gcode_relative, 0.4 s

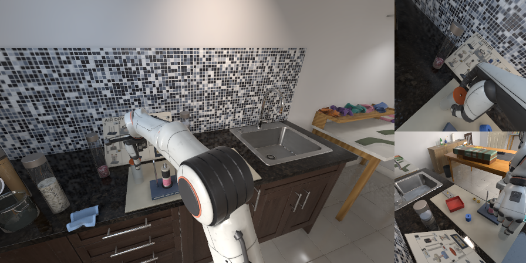R 716 285 122, 0 0 -100, 93 36 0, 31, tips 20 30 176, 21 102 178, 9 64 89, -14 61 79, -31 60 72. Camera 31 137 618, 86 -20 -46, -23 -97 0

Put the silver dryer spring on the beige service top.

G91 G1 X-0.2 Y-0.3 Z-0.3 A0.0 B0.0 C0.0 S40.7
M100 (thumb) 0.0 -2.7 0.0
M100 (index) 0.0 3.2 0.0
M100 (middle) 0.0 -0.7 11.9
M100 (ring) 0.3 -3.8 8.5
M100 (little) 0.6 -3.1 5.6
